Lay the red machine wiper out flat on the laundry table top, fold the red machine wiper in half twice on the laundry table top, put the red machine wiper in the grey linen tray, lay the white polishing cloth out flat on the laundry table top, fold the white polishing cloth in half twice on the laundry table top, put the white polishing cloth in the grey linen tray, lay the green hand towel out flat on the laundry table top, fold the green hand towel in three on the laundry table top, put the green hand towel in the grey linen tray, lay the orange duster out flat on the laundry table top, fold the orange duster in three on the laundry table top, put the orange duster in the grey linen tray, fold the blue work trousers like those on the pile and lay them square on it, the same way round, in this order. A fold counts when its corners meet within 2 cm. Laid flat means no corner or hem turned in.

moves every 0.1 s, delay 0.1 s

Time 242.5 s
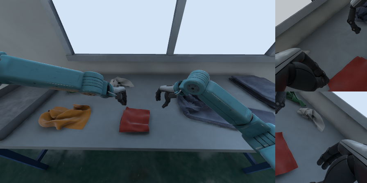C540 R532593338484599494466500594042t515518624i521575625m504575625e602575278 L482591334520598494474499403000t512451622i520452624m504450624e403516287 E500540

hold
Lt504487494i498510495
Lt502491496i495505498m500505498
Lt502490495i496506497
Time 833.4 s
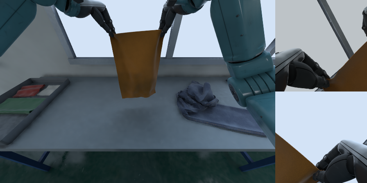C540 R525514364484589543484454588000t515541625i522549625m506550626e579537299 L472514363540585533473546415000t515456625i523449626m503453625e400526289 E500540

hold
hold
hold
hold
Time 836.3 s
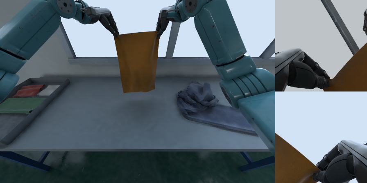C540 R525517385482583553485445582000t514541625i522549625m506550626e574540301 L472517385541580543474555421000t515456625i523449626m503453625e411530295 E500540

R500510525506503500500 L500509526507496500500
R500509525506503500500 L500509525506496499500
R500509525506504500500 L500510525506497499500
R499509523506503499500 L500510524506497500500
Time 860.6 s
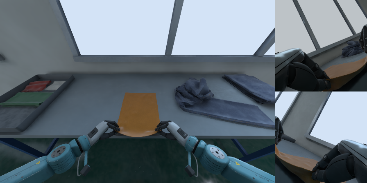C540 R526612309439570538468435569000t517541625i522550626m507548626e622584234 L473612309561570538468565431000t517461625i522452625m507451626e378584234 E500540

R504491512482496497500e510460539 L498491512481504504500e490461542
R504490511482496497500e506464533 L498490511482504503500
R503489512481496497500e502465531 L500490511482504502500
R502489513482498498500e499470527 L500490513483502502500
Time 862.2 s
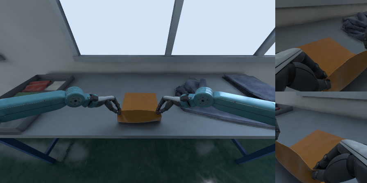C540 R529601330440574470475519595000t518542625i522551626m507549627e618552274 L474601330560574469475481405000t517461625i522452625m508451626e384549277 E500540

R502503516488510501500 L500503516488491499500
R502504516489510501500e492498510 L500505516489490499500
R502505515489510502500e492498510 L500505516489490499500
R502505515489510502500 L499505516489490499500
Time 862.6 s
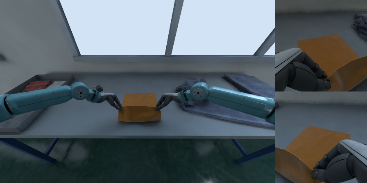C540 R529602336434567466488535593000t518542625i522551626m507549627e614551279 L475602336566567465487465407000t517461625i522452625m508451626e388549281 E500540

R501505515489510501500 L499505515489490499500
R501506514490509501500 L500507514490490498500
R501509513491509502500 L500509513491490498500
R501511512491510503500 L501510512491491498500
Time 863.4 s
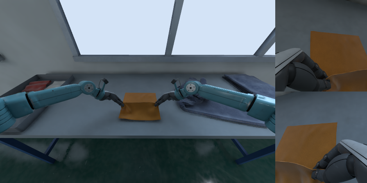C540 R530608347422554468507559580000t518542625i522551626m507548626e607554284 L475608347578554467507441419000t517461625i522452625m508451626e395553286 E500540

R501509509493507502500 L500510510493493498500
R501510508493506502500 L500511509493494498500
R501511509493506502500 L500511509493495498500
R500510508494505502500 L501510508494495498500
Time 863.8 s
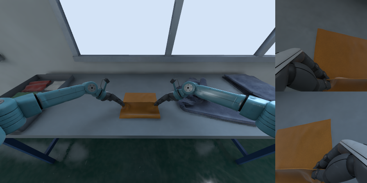C540 R530612352417547471514569571000t518542625i522551626m507548626e603557287 L475612352583547471514431429000t516461625i522452625m508451626e401557289 E500540

R500508506495504502500 L500509506494496498500
R501507505495503502500 L500507504494497498500
R502507505494503502500 L500507504495497498500
R501505504496503502500 L500505503497497499500
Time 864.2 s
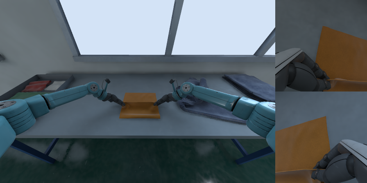C540 R530616354414542472515575564000t518542625i522551626m507548626e599560288 L476616355586542471515425436000t516461625i522452625m508451626e404560290 E500540

L499502502
hold
L500500500
hold
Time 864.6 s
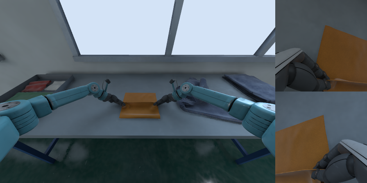C540 R530616355413540472516577562000t518542625i522551626m507548626e599561288 L476617355587541472516424437000t516461625i522452625m508451626e405560290 E500540

hold
R499501500496502500500 L501500500496498498500
R498502501493503501500 L502500500492497497500i497518491
R498501500495502501500t499522490i498485493m498493495 L502499499t501476489i498512494m497507495
R499499498498501501500t498510496i499493497m497499497 L501498498498499500500t500487495i499504498m497502497
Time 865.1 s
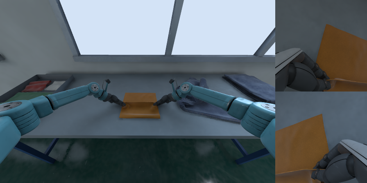C540 R530617355412538472517580557000t519542625i522552626m507548626e597561289 L476617355589537472515419443000t516461625i522452625m507451626e406561291 E500540

R500497497t496495499i498506499m498509499 L500497497t499502499i499489502m498492500
R500497498t496498500i495502500m499504500 L501497497t500499499i499496500m499495500
R500497498t497493500i497506499m499509500 L501497498t500505500i499490500m499490500
R500497498i499503500m499504500 L500497498t500502500i500497499m500497500
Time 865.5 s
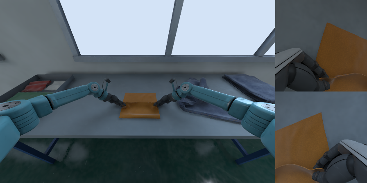C540 R529616354411537473516581557000t515539624i521555626m504554626e599560288 L477615354589537472516419443000t515461624i521446626m504446625e405560290 E500540

R504498499502500500500t500492500i500508500m500508500 L495498499502499500500t500507500i500493500m500493500
R509499501504501500500t500498500i500502500m500502500 L489499501504499500500t500503500i500499500m500498500e491496496
R513500501505501500500t501494500i500506500m500506500 L487500501505499500500t500508500i500494500m500493500
R514500501505501499500t500498500i500502500m500502500 L487499502505499500500t500503500i500498500m500498500
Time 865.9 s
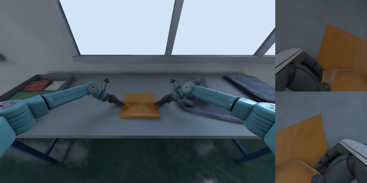C540 R532615354411538475517579559013t515533624i521561625m504561625e602560286 L474615354589538475517421441012t515466624i521440625m504439625e401558289 E500540

R513500501505501499500t500494500i500505500m500505500 L487500501504499500500t501506500i500494500m500495500
R512499501505501500500t500496500m500505500 L487499501505500501500
R512496500507497498500m500505500e509494495 L488496501507503503500
R511494500509493496500m500505500 L489493500510507504500t500501500
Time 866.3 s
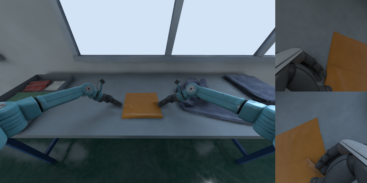C540 R537615355411541478518574565023t515527624i521566625m504565625e606559284 L468615355589541478518426435024t515472624i521434625m504434625e397558286 E500540

R511492500511491495500m500503500 L489492499511509505500
R509492498511490495500t500499500i500502500m500501500 L491492498511510505500t500502500i500499500m500498500
R505490496510490494500m500499500 L495490496510510506500
R500489493510490493500t500498500i500502500m500500501 L500490493510510507500t500502500i500498500m500498500
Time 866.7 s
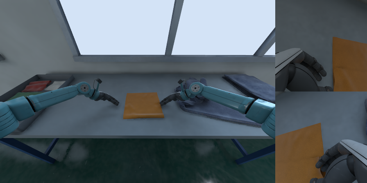C540 R541613354417550475515563576026t515527624i521567625m504569625e608557282 L464612354583549474514437424025t515473624i521433625m504433625e394557285 E500540

R497489492510490492500m500501500 L502490492510510507500
R497489492510490493500t500497500i500502500 L504490492510510507500t500502500i500498500m500498500
R496489493510490493500m500501500 L504489493510510507500
R497490493510490493500t500497500i500502500m500502500 L504490493510510507500t500503500i500498500m500498500
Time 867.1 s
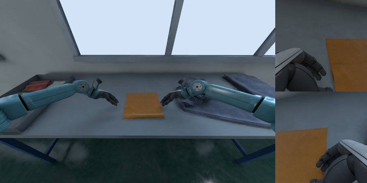C540 R541608351427562472509550586029t515525624i521569625m504569625e611554281 L465608351573562471508450414029t515475624i521431625m504431625e392553283 E500540

R497489492510490493500 L504489492510510507500t500502500
R497489491510490492500t501498500i500502500m500502500 L504489491510510507500t500502500i500498500m500498500e496487499
R497489491510490492500 L503489491510510507500
R497491492509490493500m500501500 L503490492509510507500
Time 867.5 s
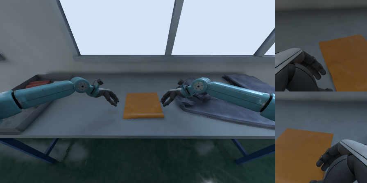C540 R540604347440575473499534594035t515522624i521571626m504572625e613549279 L466604347561574472498466406035t515478624i521428625m504428625e389547282 E500540

R497494495505494496500t500499500 L502494495506506505500t500501500
L501498499
R500500500500500500500
hold
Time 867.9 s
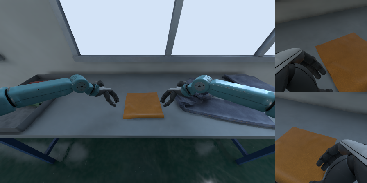C540 R540602346446580473494528596036t515521624i521572626m504572625e614548279 L466602346554580473493473404036t515479624i521428625m504428625e389546282 E500540

hold
R497502508503499494500t500495500i500506500m500506500 L509502506503501506500t500506500i500494500m500494500
R493504516507498488500t500497500i500503500m500503500e485491516 L517505513506502512500t500503500i500497500m500497500
R491505520509498485500t500493500i500507500m500507500 L521505516508502515500t500507500i500493500m500493500
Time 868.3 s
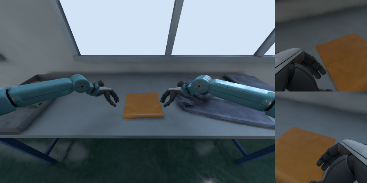C540 R540602347449582475494526596039t515520624i521573626m504574625e613548280 L467602347552582474494474404039t515480624i521426625m504426625e391545284 E500540

R491505519509499485500t500498500i500502500m500502500 L520506516509501515500t500502500i500498500m500498500
R491504519509499485500t500493500i500507500m500506500 L520505516510501515500t500507500i500493500m500494500
R491506518509499484500t500498500i500502500m500501500 L520507515509501515500t500502500i500498500m500499500
R492514513508499484500t500493500i500506500m500506500 L519513511508501516500t500507500i500494500m500494500
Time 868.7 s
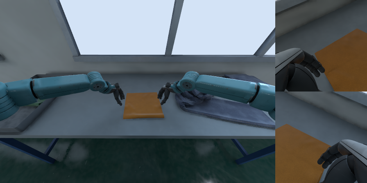C540 R536605356471595486496513599053t515513624i521581626m504581625e602544289 L476605355529594485496486401053t515487624i521419626m504419625e406542294 E500540

R492521507507500484500t500498500i500502500m500502500 L518520506507500517500t500502500i500499500m500498500e535499514
R493525504507500483500t500493500i500506500m500507500 L517524503507500517500t500507500i500494500m500493500e537502513
R493524504507500484500t500490500i500510500m500511500 L516524504507500515500t501510500i500489500m500489500e536506510
R495522502504500490500t500485500i500515500m500515500 L510522502505500509500t501511500i500488500m500488500
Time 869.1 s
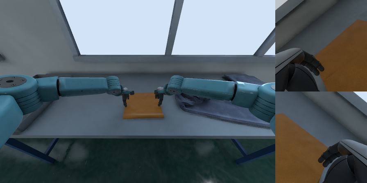C540 R534613360491600495498505600060t515509624i521585626m504585625e595546293 L482613358509599494498494400060t515491624i521416626m504416625e417543298 E500540

R498517500t500488500m500511500 L504517500
R501511499 L500511499500500501500t500504500
R500506499 L500505500
R500503500 L500503501500500500500
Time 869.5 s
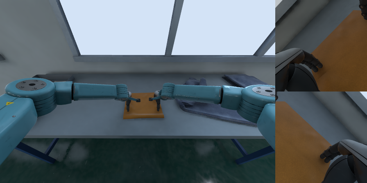C540 R534620360500600498498502600090t515494624i521599626m504599626e591549295 L484620359500600498498498400083t515502624i521404626m504404625e424547300 E500540

R499503500t500498500i500502500m500503500 L499503500t500503500i500497500m500497500
R499503499 L499503499
R499502498t500498500i500502500m501504500 L499502498m501496500
R500502498i500501500m501504500 L500502497t500503500i500498500m501494500
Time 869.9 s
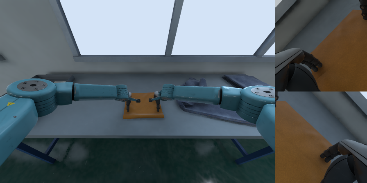C540 R533621361500600499498501600095t515492624i521602626m504601625e590550295 L484621359500600499498499400088t515505624i521401626m504403625e424547300 E500540

R500502498t500498499i500502499m501505500 L500502496i500498500
R500502498 L499502496t500504499i500496499m500493500
R500502498t500497499i500503499m501504500 L499502497
Ri500503499 L499502497t500504499i500496499m500493500
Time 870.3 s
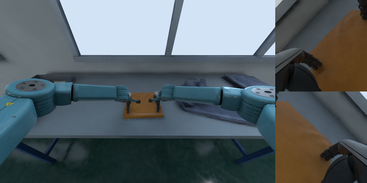C540 R533621360500600499498501600096t515490623i521604625m504607625e591550295 L484621357500600499498499400096t515509624i521398625m504395625e423547300 E500540

R501501498m500502500 L500502497
hold
Rm500499500
R500501500 L500501499m500501500
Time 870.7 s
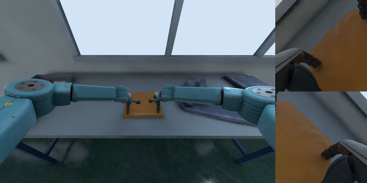C540 R533621359500600499498501600096t515488623i521606624m505610625e591550295 L484621356500600499498499400096t515512623i521394624m504389625e422547300 E500540

Rm499497501 Lm500502501
Lm500503501
Rm499497501 Lm499504501
Rm500496501 Lm499505501
Rm500496501
Lm500505501
Lm500504500
Rm500497500 Lm500504500
hold
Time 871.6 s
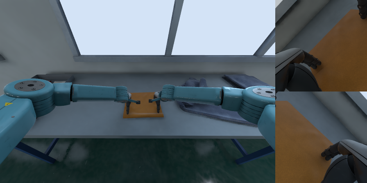C540 R533621359500600499498501600096t515488623i521606624m504607625e591550295 L484621356500600499498499400096t515512623i521394624m504394625e422547300 E500540

Rm500497500
Rm500497501 Lm501502501
Rm500498501
hold
hold
R500502500 Lm500501500
hold
Rm500499501
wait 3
Lm500501501
hold
Rm500500499
hold
hold
Lm501500500
Rm500500501
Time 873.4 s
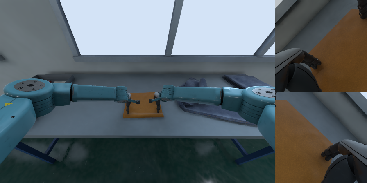C540 R533621359500600499498501600096t515488623i521606624m504606625e591550295 L484621356500600499498499400096t515512623i521394624m504394625e422547300 E500540

hold
hold
hold
Rm501500500
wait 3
R498501489 L498502490m500500501
R495501477499501500500 L496502479499501500500
R494501471m500499501e508498497 L494502473e486496497
R493501471e507498498 L494502473499501500500m499503500
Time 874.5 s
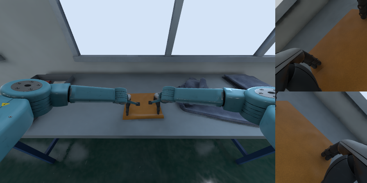C540 R532621355500600499499501600096t515488623i521606624m505607625e593550294 L483621352500600499497499400096t515512623i521394624m505391625e420547299 E500540

R495501473499501500500e506500497 L494501474m499504500
R495501473e505501497 L494501473
R494501472499501500500m499498500e504501497 L493501473499501500500m500504501
R494502472m499498500e503502498 L493501474
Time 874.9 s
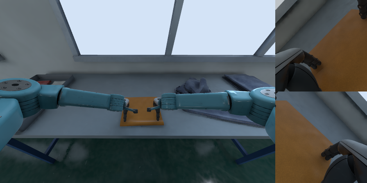C540 R530621343500600499500501600096t515488623i521606624m505608626e595549293 L481621341500600499496499400096t515512623i521394624m504394625e414545297 E500540

R494502472499501500500e502503499 L494501474499501500500
R495501472m500498500e501503499 L495501473
R495501472499501500500e500503500 L495501473499501500500m500501500
R494501475m500497501 L495502475
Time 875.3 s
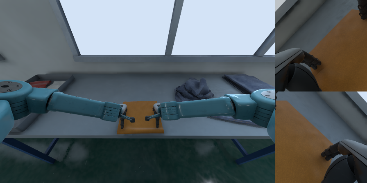C540 R527621330500600499501501600096t515488623i521606624m504607625e596551292 L478620329501600499495499400096t515512623i521394624m504395626e408545295 E500540

R496501484 L497502484
R498499494500500501500t500503501i500496501m501493500 L498499494499501500500t500498501i500502501m500504500
R500489497504496503500m501493500 L499488497503502497500t500495501i500503501m500502500
R501479496508492505500t500504501i500496501m500497500 L499478496508504494500t500484504i500510503m500506501
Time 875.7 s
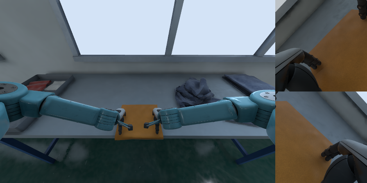C540 R526620324500600500502500600096t515489623i521605624m504604625e596551292 L477620323501600499494499400096t515512623i521395624m504395625e406546294 E500540

R501480492511491507500m500499500 L498480492511505493500t500473504i499518504m500510501
R500489488513491507500t500502501i500498501 L498489489512506493500t501500500i500501500m501500500
R499494486513491507500t500505501i500496501m500498500 L499495487513507493500t500505499i500497499m500499500e483508488
R499495485513492507500t500503500i500497500 L499495487513508493500t500513497i500491497m500499499
